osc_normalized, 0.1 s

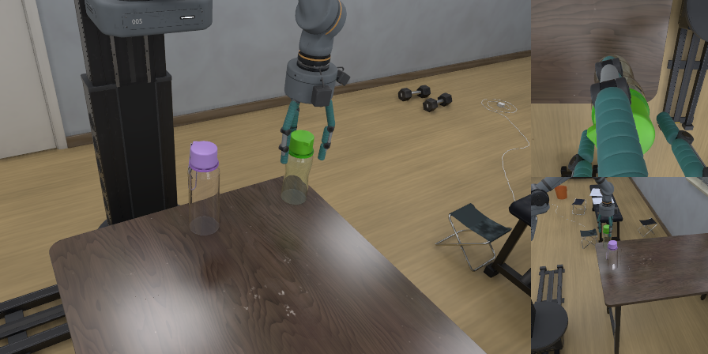R 584 192 135, -1 0 -100, -70 -72 1, 86. Camera 1232 -327 642, -68 45 -58, 51 86 8

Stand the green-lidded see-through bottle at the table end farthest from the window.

[0.001, 0.005, -0.076, 0.000, 0.000, 0.000, -0.34]
